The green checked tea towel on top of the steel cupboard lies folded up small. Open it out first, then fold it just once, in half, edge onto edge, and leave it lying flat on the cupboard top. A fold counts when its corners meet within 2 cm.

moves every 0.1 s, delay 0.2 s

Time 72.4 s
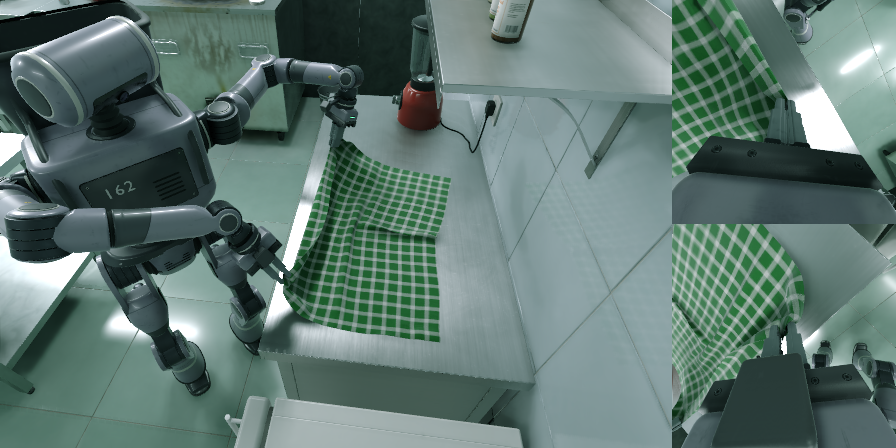C546 R467681382546588496438529427012e380610353 L492677509473595485446498584002e441628546

R481516501487470508500 L459526512496527507500e481492502
R491523500489471510500 L476531510497524504500e494503501
R501528499491475511500 L493533507498519502500
R509524498495485508500 L507525502499511500500
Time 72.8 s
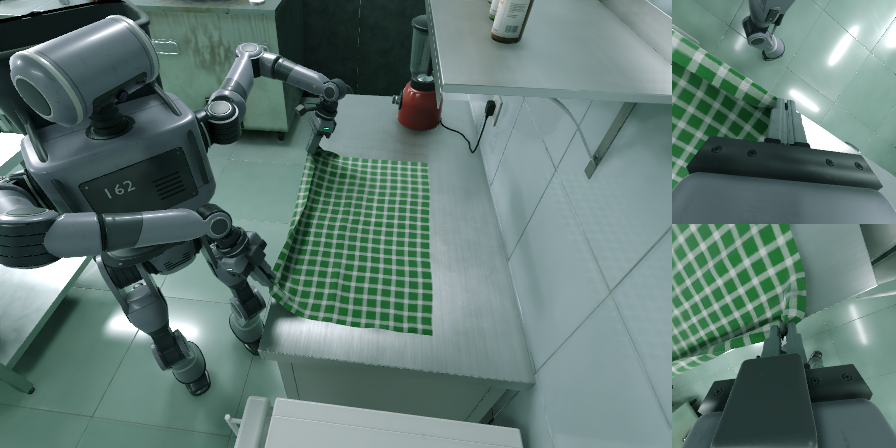C546 R459688382537593497471509405012e379612351 L476687513460591492479499598002e433624547

R511515498497493505500 L512514499
R507506498 L508505499
L503502500501500500500
hold
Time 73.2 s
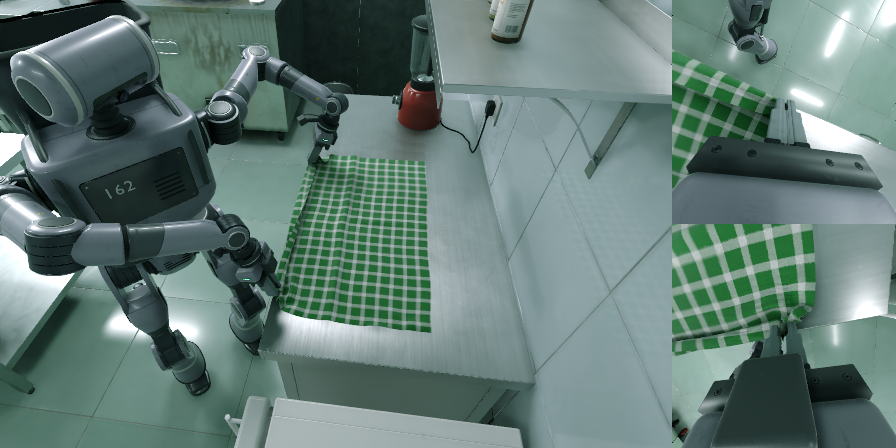C546 R463695381529596497484502401012e384620354 L479695514459591495488500599002e438626546

R500500500
hold
hold
hold
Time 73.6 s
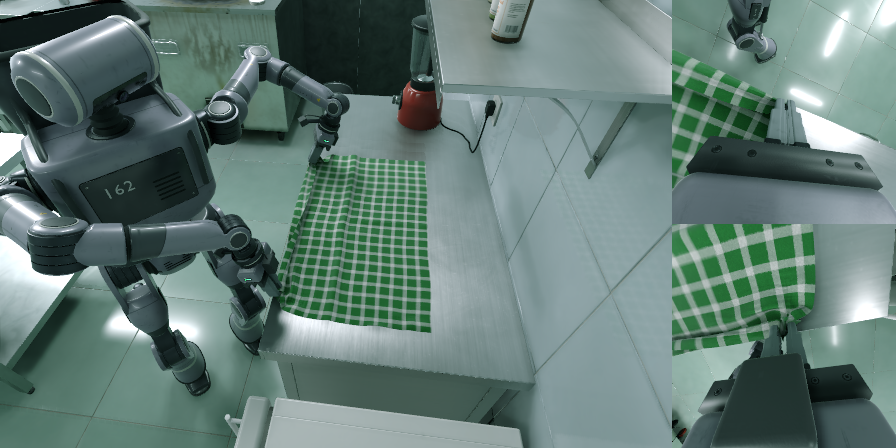C546 R463695381529596497484502401012e384620354 L479695514459591496488500599002e438626546

hold
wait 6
R500496500 L500496500
R498492500 L498492501
R493487500 L493487501
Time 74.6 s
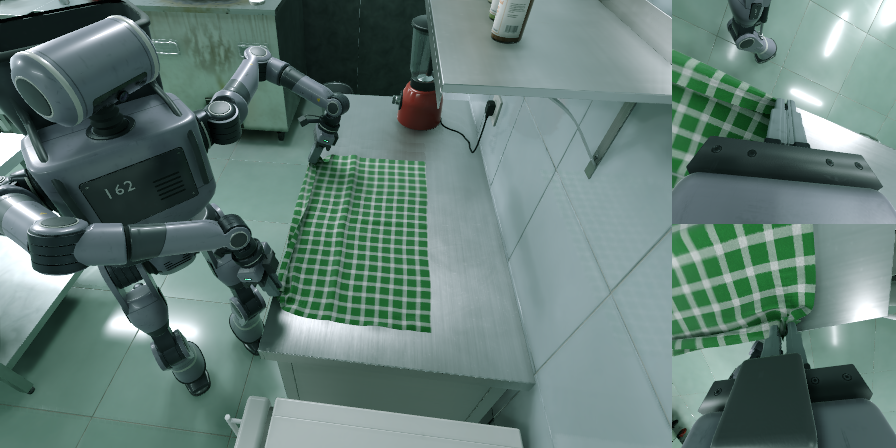C546 R463695381529596497484502401012e384619354 L479695514459591496488500599002e438626546

R489484501 L489484502
R488488501 L489487502
R490493501500500500540 L491492501500500500540
R495498500500500500540 L495497500500500500540
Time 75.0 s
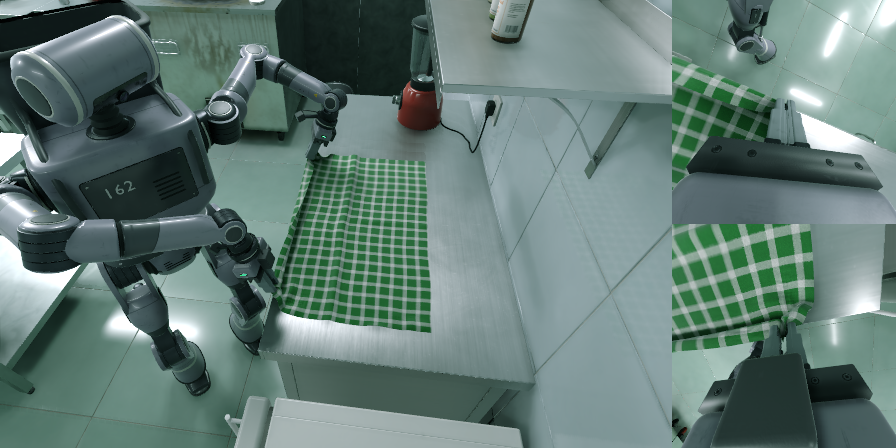C546 R460689382530595497484502401012e381615352 L476689514460591496488500599002e433624547

R499499500500500500540 L498499500500500500540
R500500500500500500540 L500500501500500500540
R500500501500500500540 L501500500500500500526
R500500500500500500513 L500500500
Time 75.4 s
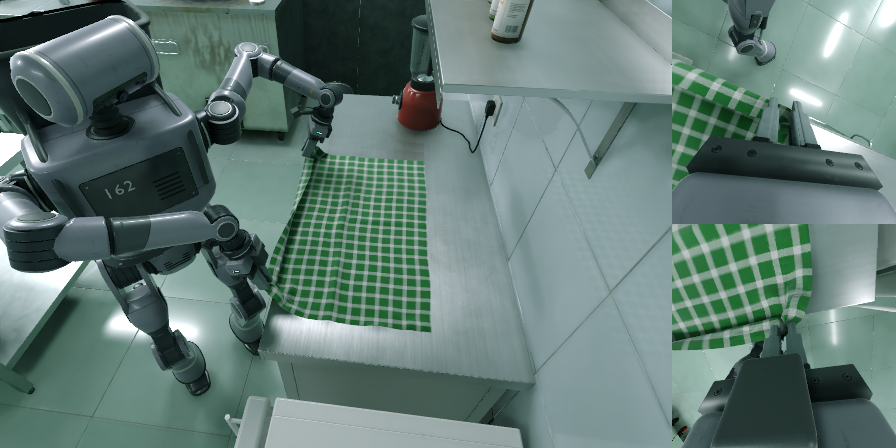C546 R458688382530595497484502401032e380614351 L474688514460591496488500599043e432623547

hold
hold
hold
hold
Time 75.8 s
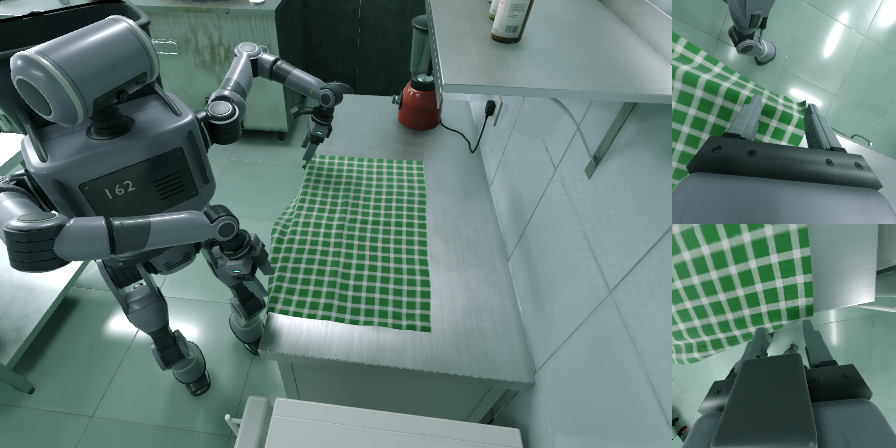C546 R458688382530595497484502401060e380614351 L474688514460591496488500599060e432623547

hold
hold
hold
hold
